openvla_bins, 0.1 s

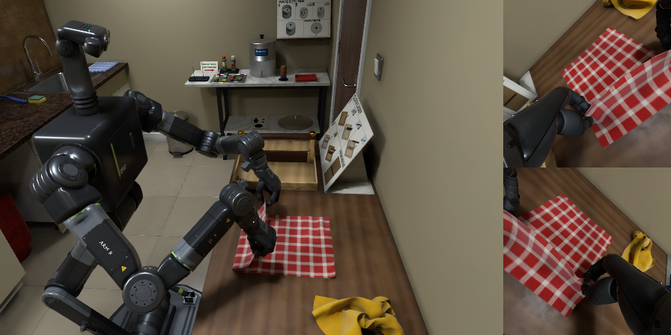R 13 246 1019, -26 77 58, 97 21 14, 0, tips 15 45 122, 23 55 126, 6 54 123, -10 42 56, -22 42 51. L 40 124 1209, -26 81 52, -94 -34 6, 0, tips 16 -45 123, 23 -57 125, 6 -58 124, -10 -43 57, -21 -42 52. Base. Camera 833, -4 -84 -54

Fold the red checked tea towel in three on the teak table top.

132 130 129 129 126 132 0 128 128 128 128 128 128 128 128 128 128 128 128 128 128 128 132 130 129 129 125 132 0 128 128 128 128 128 128 128 128 128 128 128 128 128 128 128 128 128 128
